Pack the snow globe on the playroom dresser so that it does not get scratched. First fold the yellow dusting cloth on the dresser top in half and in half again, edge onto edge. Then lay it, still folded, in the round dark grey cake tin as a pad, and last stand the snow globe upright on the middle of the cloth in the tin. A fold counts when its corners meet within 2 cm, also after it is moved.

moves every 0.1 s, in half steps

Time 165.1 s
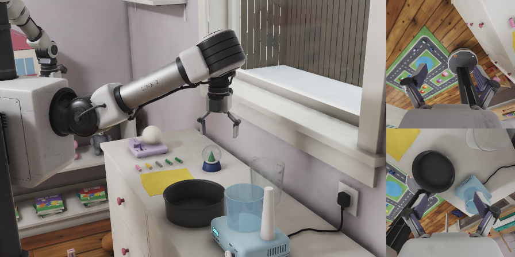C519 R516624595500600499593499464096e510544519 L357622696500600500593500464096e332515640

R496500496500500500487 L498502496
R478518509500492500500 L496500498
R454548531500478500478
R435566550500470500500
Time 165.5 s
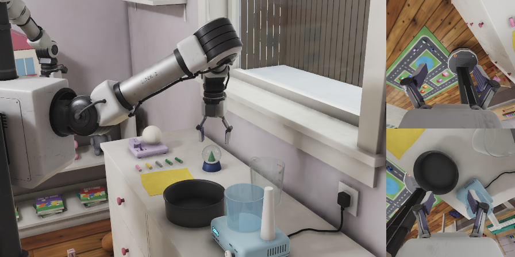C519 R511630600500600499596499473073e508538527 L357622696500600500593500464096e332515640

R425568560502472500492 L492504502
R421564562502478500500
R419558560502482502493
R419556560502482502500
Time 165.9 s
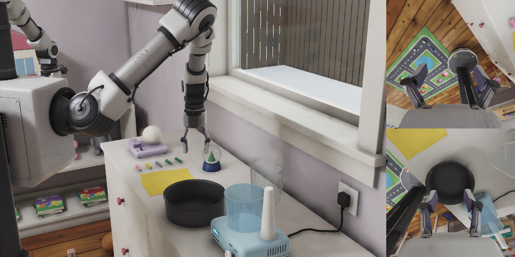C519 R496643613501600498599499488059e495525560 L357623696500600500593500464096e332515640

R419558560504484502492
R419558562504484502500
R417558564504484502492
R417558564504482502500
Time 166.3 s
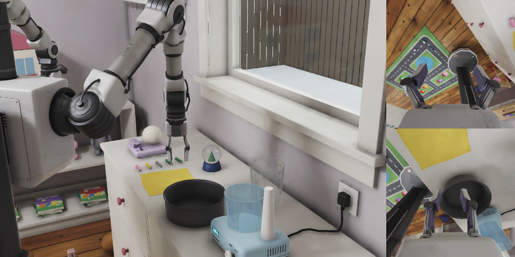C519 R480654627501600498600499500044e474525592 L357622696500600500593500464096e332514640

R419558562502484502492
R421558562502484502500
R419558562504484502493
R419558562504482502500
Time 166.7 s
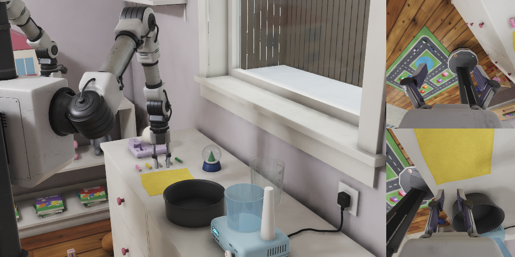C519 R464666640502600499599498511029e452535612 L357622696500600500593500464096e333514640

R419560564502482504500
R421564562502480504500 L496500498
R425572558502478504500
R444558541502482502500
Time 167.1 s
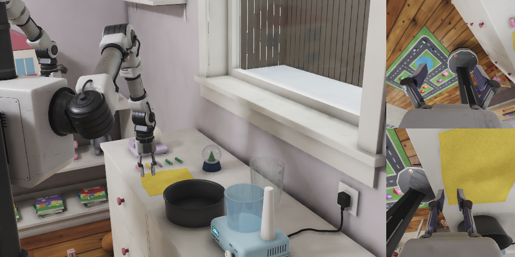C519 R450680652501600499597499525029e435549623 L357622696500600500593500464096e333514639

R471528520502490502500
hold
hold
hold
